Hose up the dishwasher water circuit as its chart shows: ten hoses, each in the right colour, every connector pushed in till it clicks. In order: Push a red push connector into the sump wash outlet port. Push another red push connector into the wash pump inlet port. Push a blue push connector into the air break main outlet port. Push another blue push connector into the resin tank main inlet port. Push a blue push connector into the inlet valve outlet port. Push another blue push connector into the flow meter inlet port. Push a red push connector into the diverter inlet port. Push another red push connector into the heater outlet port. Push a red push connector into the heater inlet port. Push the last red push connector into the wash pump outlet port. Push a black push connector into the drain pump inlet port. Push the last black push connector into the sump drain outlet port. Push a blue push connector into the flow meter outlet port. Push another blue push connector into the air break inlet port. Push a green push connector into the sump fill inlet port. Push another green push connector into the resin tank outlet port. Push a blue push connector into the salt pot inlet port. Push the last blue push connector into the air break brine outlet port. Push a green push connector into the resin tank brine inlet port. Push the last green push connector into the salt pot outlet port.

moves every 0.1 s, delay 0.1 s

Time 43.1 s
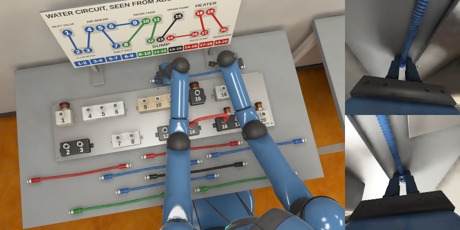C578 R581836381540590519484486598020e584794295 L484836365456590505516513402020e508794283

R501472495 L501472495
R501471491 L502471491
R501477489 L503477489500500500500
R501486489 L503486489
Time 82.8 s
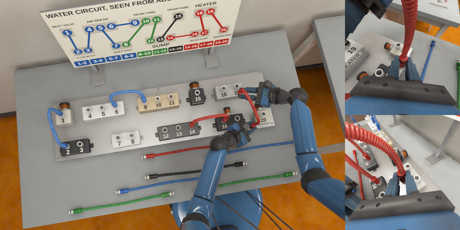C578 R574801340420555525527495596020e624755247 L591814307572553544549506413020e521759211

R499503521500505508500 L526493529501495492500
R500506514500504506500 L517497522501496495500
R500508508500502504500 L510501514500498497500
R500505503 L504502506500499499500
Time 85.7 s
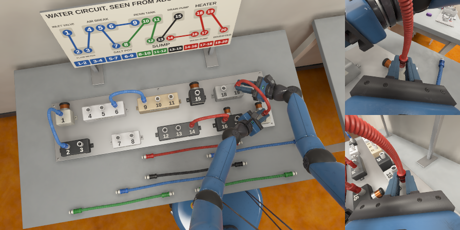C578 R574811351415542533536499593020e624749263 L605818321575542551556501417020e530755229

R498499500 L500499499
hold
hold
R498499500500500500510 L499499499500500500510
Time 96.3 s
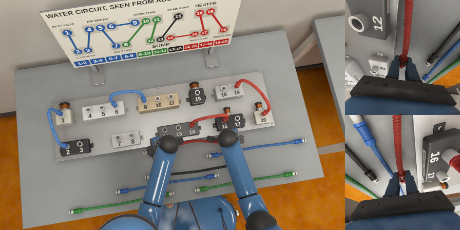C578 R573828290530595508492495600020e574753211 L480823280471596498517503401020e477758204

R500488505505506516500 L521474523507498483500
R499488506505506517500 L521475523508499483500
R498488506506506517500 L522476523508499483500
R498488505507506517500 L523477524508500483500
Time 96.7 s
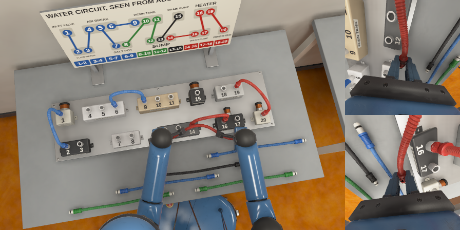C578 R573822293506599514504486599020e578755206 L489811289496600509520509403020e479758205

R498488505507506517500 L524479526508500483500
R498489506506505517500 L525481526507500483500
R498489507506505516500 L526482528507500483500
R499489507506506516500 L527485529507500483500
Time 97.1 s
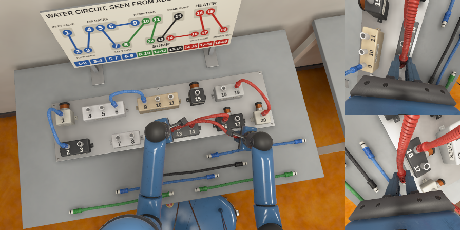C578 R572816295483596524517479596020e582756201 L500801300522596519523514404020e480759210

R499490507507507517500 L528488531506500483500
R499492508507507517500 L529491531505500484500
R500493509506507516500 L531494532505499484500
R501494510505507516500 L533497534505499483500
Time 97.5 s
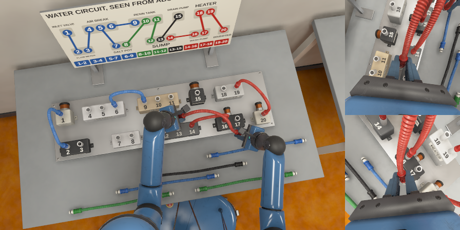C578 R572811299463586536532475591020e584757198 L513796314544585527527516405020e481759218

R501495511506508516500 L535499534504499484500
R501496513506509515500 L536501534504498484500
R502497513505510515500 L537502533504497484500
R502497514504510515500 L537503532503496485500
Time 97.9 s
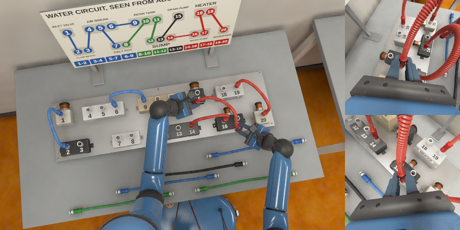C578 R572809304450572548549478584020e585757197 L528795329563570533533514407020e482758229

R502499514504510515500 L537504529502496486500
R502499515504510515500 L538505526502496486500
R503500515503511515500 L538506524501495486500
R503501515502510515500 L537508521500495488500
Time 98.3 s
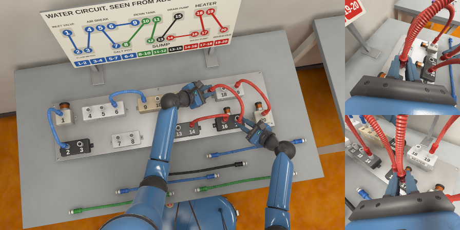C578 R573808310443556561566487574020e587757199 L545796342575554539541508409020e485756240

R502503513502509513500 L532511516500495490500
R501505510501508510500 L527514511500496492500
R501507507501506507500 L518515506499497495500
R500507503501503504500 L509515502499498498500
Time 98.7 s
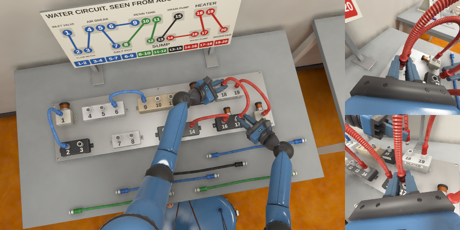C578 R574809316443544569576498564020e588756202 L558801349579543543548501412020e490752249

R500505501 L503510499
hold
hold
hold
hold
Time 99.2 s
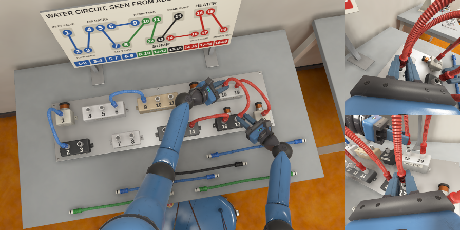C578 R574811316443542570578500563020e588756204 L560804349579543544549500413020e491751251

R500502499 L501503500
R500504499 L501505499
R500507499 L501507499
R500508500 L500509500
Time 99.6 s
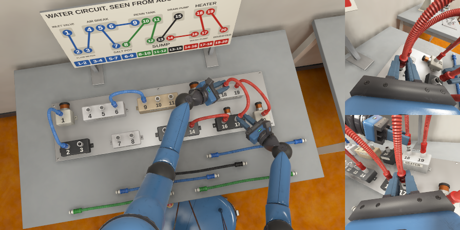C578 R574811316443542570577500563020e588756204 L560805349579543544549500413020e491751252

R500509500 L500509500
R500510500 L500510500
R500511500 L500512500
R500514499 L500514499
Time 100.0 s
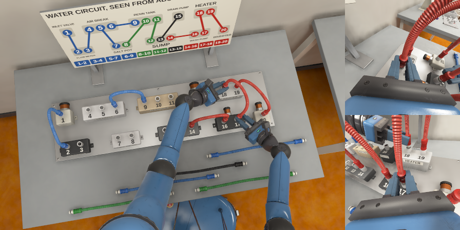C578 R574815316443542570577500563020e589755206 L560808349579542544549500413020e492750253

R499516500 L501515500
R498514501 L502515500
R498514501 L503515501
R498513502 L503514501
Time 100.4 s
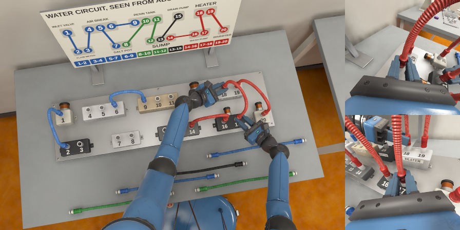C578 R574818316443541571578499563020e590754208 L560811349579541545549501413020e493749256

R499508501 L502508500
R499504500 L501505500
R500501500 L500502500
R500499499 L500500499
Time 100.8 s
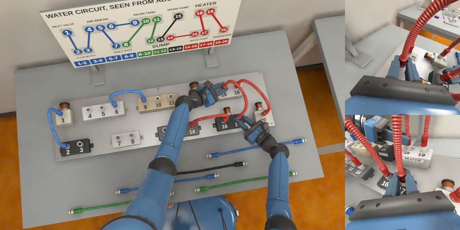C578 R574818316443541571578500563020e590754208 L560811349579542545549500413020e493749256

hold
L500499500500500500500
hold
hold
